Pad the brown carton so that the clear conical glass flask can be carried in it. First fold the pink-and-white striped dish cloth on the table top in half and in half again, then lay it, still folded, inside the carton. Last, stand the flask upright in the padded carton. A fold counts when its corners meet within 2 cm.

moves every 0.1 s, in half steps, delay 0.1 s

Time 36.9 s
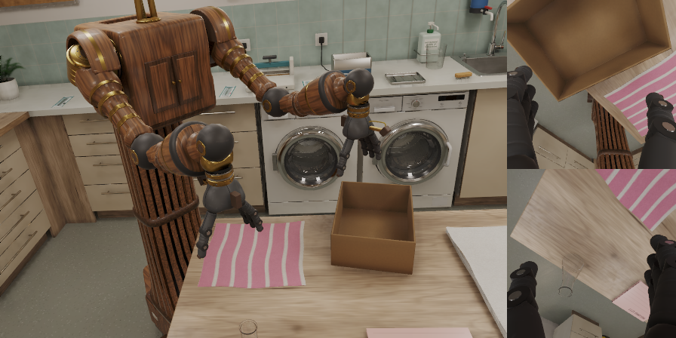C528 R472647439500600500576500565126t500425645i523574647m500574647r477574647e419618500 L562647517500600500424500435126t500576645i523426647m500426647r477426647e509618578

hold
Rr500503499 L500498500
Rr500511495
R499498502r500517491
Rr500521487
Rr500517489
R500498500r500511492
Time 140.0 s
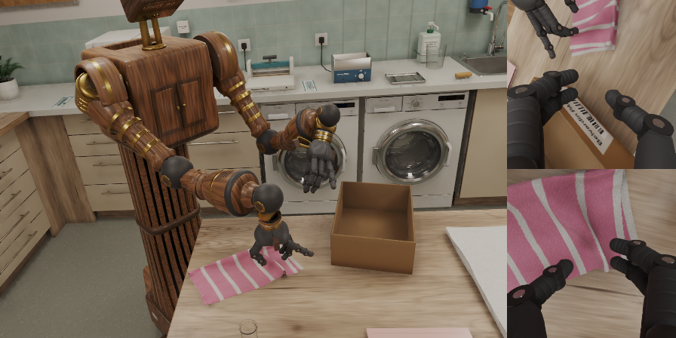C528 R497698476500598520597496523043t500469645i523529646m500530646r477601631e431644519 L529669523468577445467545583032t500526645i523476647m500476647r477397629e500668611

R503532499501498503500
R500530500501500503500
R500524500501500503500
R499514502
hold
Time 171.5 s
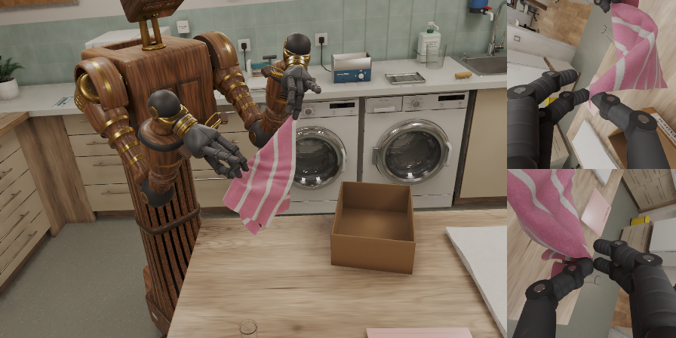C528 R478619461567564463533430437000t500493643i523512647m500510646r477603629e414657515 L517599494487556418470577557000t500508644i523475647m500491645r477397628e496642571

hold
R506506494503500499500 L499498497503494506500
R514512488505498499500 L500498493504488514500
R520518482507496500500 L501498487506482522500
R525524478510496499500 L501498482508478530500
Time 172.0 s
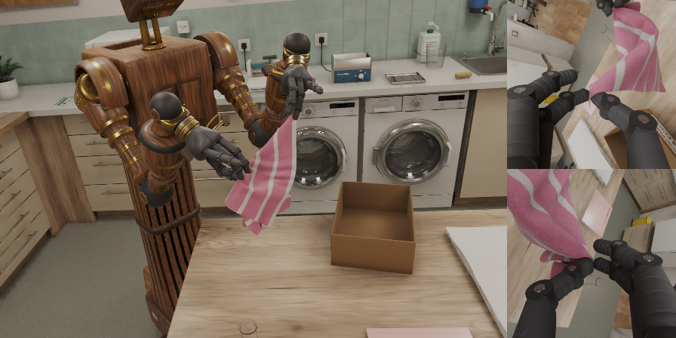C528 R480621460567565465533431436000t500493643i523512647m500510646r477603629e413657514 L517599494487556418464574557000t500508644i523475647m500491645r477397628e495642570

R528524477512496500500 L499496478507474535500
R528524477512496500500 L500494477509472536500
R528526477512496500500 L502494478511472537500
R528526477512496500500 L501494479510470538500
R528524477510496499500 L499494478510470538500
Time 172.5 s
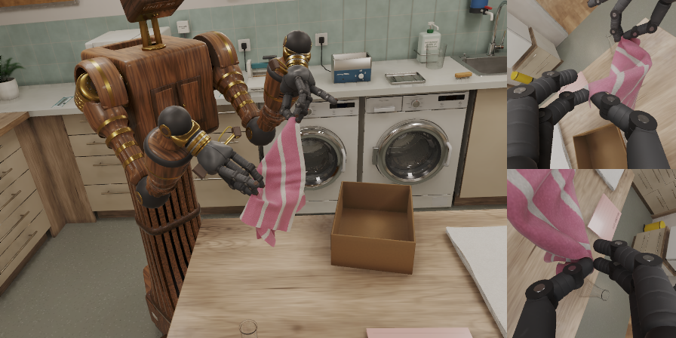C528 R487628454568568475536438430000t500493643i523512647m500510646r477603629e412654510 L517599488488560421429551549000t500508644i523475647m500491645r477397628e494637566

R528526477510496499500 L500496477509470536500
R528526477512496500500 L500494477509470536500
R528524477512498500500 L501496479508472537500
R525522478510498499500 L501496482508476533500
R523518481507496500500 L502496485508480526500
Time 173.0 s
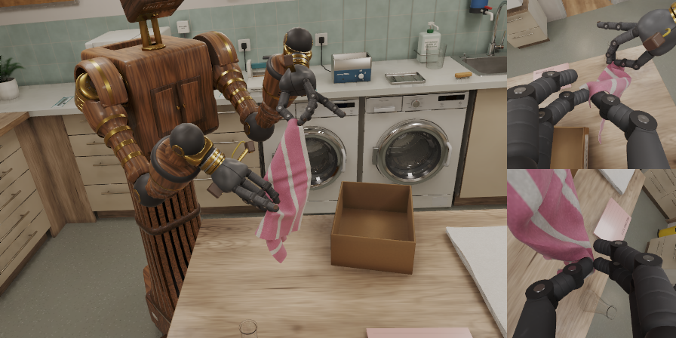C528 R496636446569571486539447425000t500493643i523512647m500510646r477603629e413649504 L517598481488563423404513526000t500508644i523475647m500491645r477397628e493631562

R517514487505498499500 L499496490503484518500
R510508492504498498500 L499496495502490513500
R504504498
R500500500500500500500
L500500500
